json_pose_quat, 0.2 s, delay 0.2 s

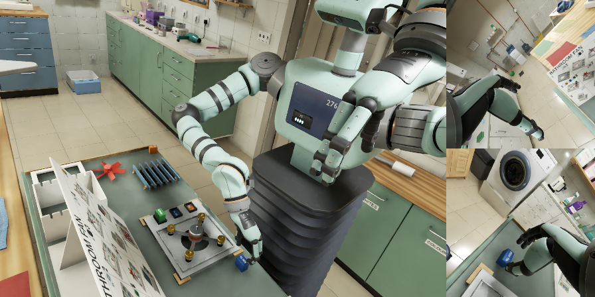R 362 76 925, 0 -1 -100, 12 99 -1, 42, tips 12 12 104, 18 66 105, 3 66 105. L 511 269 1368, 0 0 -100, -100 0 0, 81, tips 13 10 103, 18 -89 104, 3 -90 105. Base. Camera 797 367 1512, -62 -60 -51, -75 65 14
{"right": {"position": [0.362, 0.076, 0.925], "rotation": [0.000, -0.059, -0.998, 0.004], "gripper": 0.042, "thumb": [0.012, 0.012, 0.104], "index": [0.018, 0.066, 0.105], "middle": [0.003, 0.066, 0.105]}, "left": {"position": [0.511, 0.269, 1.368], "rotation": [0.000, -0.707, 0.707, -0.001], "gripper": 0.081, "thumb": [0.013, 0.010, 0.103], "index": [0.018, -0.089, 0.104], "middle": [0.003, -0.090, 0.105]}, "base": [0.000, 0.000, 0.000]}

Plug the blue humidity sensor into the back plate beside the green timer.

{"right": {"position": [0.360, 0.079, 0.910], "rotation": [-0.001, -0.060, -0.998, 0.002], "thumb": [0.013, 0.011, 0.104]}, "left": {"position": [0.511, 0.268, 1.368], "rotation": [0.001, -0.707, 0.707, -0.001]}}
